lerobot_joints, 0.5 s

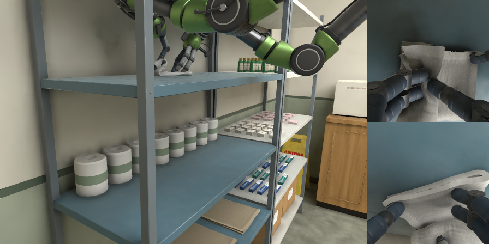R joints -19 36 88 -13 -79 -117, 724 26 1263, 25 48 -84, -83 55 7, 56, tips 0 -37 145, 12 36 147, -12 36 146. L joints 1 56 54 59 -110 82, 757 104 1288, 16 -31 -94, -40 -89 23, 0, tips 0 8 142, 12 -8 144, -12 -10 145. Torso joints 838. Camera 137 831 1281, 56 -80 -21, -82 -57 1
{"right_j1.pos": -18.7, "right_j2.pos": 35.7, "right_j3.pos": 88.1, "right_j4.pos": -13.1, "right_j5.pos": -79.2, "right_j6.pos": -117.3, "right_grip.pos": 44, "right_thumb_x.pos": 0.0, "right_thumb_y.pos": -37.1, "right_thumb_z.pos": 145.4, "right_index_x.pos": 11.5, "right_index_y.pos": 35.9, "right_index_z.pos": 146.6, "right_middle_x.pos": -11.5, "right_middle_y.pos": 35.8, "right_middle_z.pos": 146.4, "left_j1.pos": 1.2, "left_j2.pos": 55.9, "left_j3.pos": 54.3, "left_j4.pos": 58.9, "left_j5.pos": -109.8, "left_j6.pos": 82.5, "left_grip.pos": 0, "left_thumb_x.pos": 0.0, "left_thumb_y.pos": 7.6, "left_thumb_z.pos": 141.7, "left_index_x.pos": 11.5, "left_index_y.pos": -8.1, "left_index_z.pos": 144.4, "left_middle_x.pos": -11.5, "left_middle_y.pos": -10.2, "left_middle_z.pos": 144.9, "t1.pos": 838.3}

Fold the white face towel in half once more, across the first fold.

{"right_j1.pos": -18.8, "right_j2.pos": 35.6, "right_j3.pos": 87.8, "right_j4.pos": -13.3, "right_j5.pos": -78.8, "right_j6.pos": -117.2, "right_grip.pos": 47, "right_thumb_x.pos": 0.0, "right_thumb_y.pos": -39.5, "right_thumb_z.pos": 145.6, "right_index_x.pos": 11.5, "right_index_y.pos": 38.5, "right_index_z.pos": 146.7, "right_middle_x.pos": -11.5, "right_middle_y.pos": 36.0, "right_middle_z.pos": 146.4, "left_j1.pos": -1.0, "left_j2.pos": 53.9, "left_j3.pos": 59.4, "left_j4.pos": 55.8, "left_j5.pos": -109.9, "left_j6.pos": 84.6, "left_grip.pos": 0, "left_thumb_x.pos": 0.0, "left_thumb_y.pos": -6.6, "left_thumb_z.pos": 134.0, "left_index_x.pos": 11.5, "left_index_y.pos": 4.2, "left_index_z.pos": 139.0, "left_middle_x.pos": -11.5, "left_middle_y.pos": 4.8, "left_middle_z.pos": 137.9, "t1.pos": 838.0}
